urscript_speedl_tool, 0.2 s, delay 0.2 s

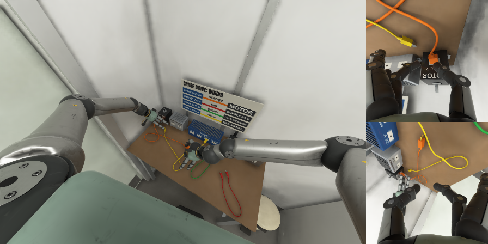R 19 642 339, -42 76 50, -15 49 -86, 26, tips 0 -23 145, 23 102 129, 0 21 147, -23 102 129. L -191 734 650, 38 86 34, -67 0 75, 26, tips 0 22 144, 23 -87 140, 0 -22 147, -23 -87 141. Base. Camera 814, 0 76 65, 100 0 0

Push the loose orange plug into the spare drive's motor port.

speedl(in_tool([0.030, -0.046, 0.068, -0.19, 0.02, 0.26]), a=5) # right
rq_move(201) # right
set_thumb([0.000, 0.000, 0.000]) # right
set_index([0.000, 0.000, 0.000]) # right
set_middle([0.000, 0.000, 0.000]) # right
set_ring([0.000, 0.000, 0.000]) # right
speedl(in_tool([-0.021, -0.044, -0.035, 0.13, 0.31, 1.18]), a=5) # left
rq_move(203) # left
set_thumb([0.000, 0.000, 0.000]) # left
set_index([0.000, -0.013, -0.009]) # left
set_middle([0.000, 0.000, 0.000]) # left
set_ring([0.000, -0.011, -0.011]) # left
set_base([0.000, 0.000, 0.00])
